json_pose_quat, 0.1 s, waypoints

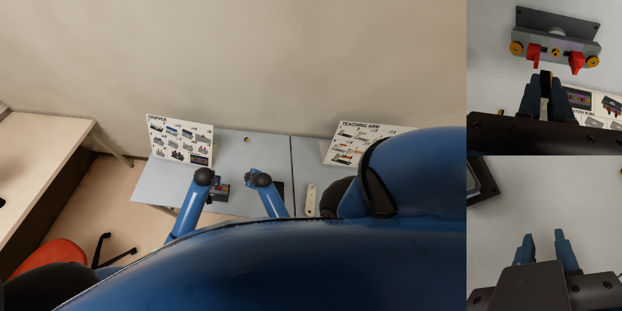R 387 -190 125, 46 5 -89, 75 -56 36, 31. L 388 7 189, 25 -9 -96, 39 92 2, 16. Base. Head -16 60. Camera 94 -18 948, 48 -13 -87, -27 -96 0
{"right": {"position": [0.387, -0.190, 0.125], "rotation": [0.092, 0.855, 0.460, 0.221], "gripper": 0.031}, "left": {"position": [0.388, 0.007, 0.189], "rotation": [0.132, 0.198, 0.971, -0.018], "gripper": 0.016}, "base": [0.000, 0.000, 0.000], "head": [-0.273, 1.051]}

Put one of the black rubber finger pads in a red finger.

{"right": {"position": [0.387, -0.190, 0.126]}, "left": {"position": [0.387, -0.004, 0.181], "rotation": [0.131, 0.183, 0.974, -0.018], "gripper": 0.000}}
